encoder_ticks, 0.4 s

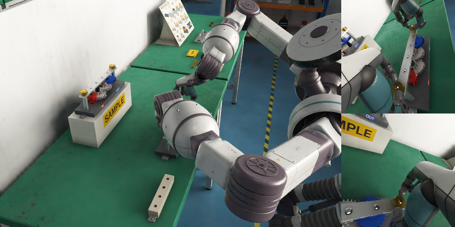R joints 151 29 -106 122 74 -97 122, 662 -33 96, 2 -3 -100, 85 -53 3, 19, tips 24 30 134, 26 83 135, 9 56 79. L joints -17 112 57 121 107 -46 -8, 652 227 97, 2 -2 -100, -58 81 -3, 11, tips 27 -36 133, 27 -79 136, 9 -56 78. Torso joints 279. Base. Camera 265 1194 877, 30 -78 -55, -93 -36 0
3770,2377,840,3435,2895,945,3433,19,24,30,134,26,83,135,9,56,79,1858,3323,2696,3420,3269,1520,1954,11,27,-36,133,27,-79,136,9,-56,78,279,0,0,2048

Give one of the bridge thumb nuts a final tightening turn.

3755,2519,846,3494,2795,1242,2975,22,24,28,134,25,88,135,9,54,91,1855,3323,2696,3420,3271,1520,1945,0,23,-51,126,29,-61,127,9,-56,78,280,0,0,2048
